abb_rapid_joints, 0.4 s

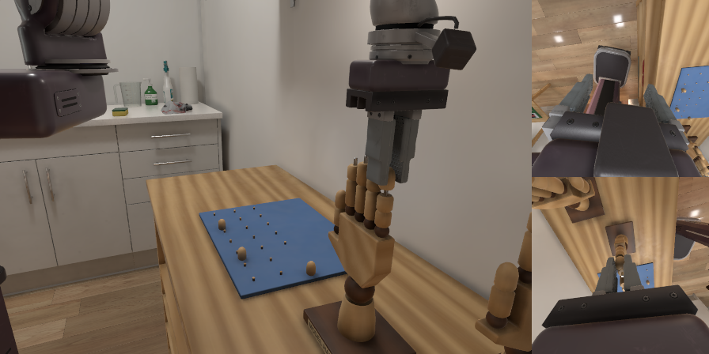R joints 118 43 19 70 0 49 -132, -173 -621 272, 0 0 -100, -24 97 0, 16. L joints -39 17 36 94 0 33 39, 346 -48 276, 0 0 -100, 0 -100 0, 94. Torso joints 845. Base. Camera -555 -450 394, 95 -7 -31, -8 -100 0
T_ROB_R: MoveAbsJ [118.3,42.8,18.6,70.1,0.0,48.6,-132.2], vmax, fine, tool0;
T_ROB_R: g_MoveTo 16.5;
T_ROB_L: MoveAbsJ [-39.3,16.9,36.1,94.1,0.0,32.8,39.3], vmax, fine, tool0;
T_ROB_L: g_MoveTo 94.0;
Set_torso [845.1];
Set_base [0.0,0.0,0.0];

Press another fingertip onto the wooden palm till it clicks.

T_ROB_R: MoveAbsJ [118.4,43.0,18.8,70.1,0.1,48.4,-132.4], vmax, fine, tool0;
T_ROB_R: g_MoveTo 0.4;
T_ROB_L: MoveAbsJ [-39.3,16.9,36.1,94.1,0.1,32.7,39.3], vmax, fine, tool0;
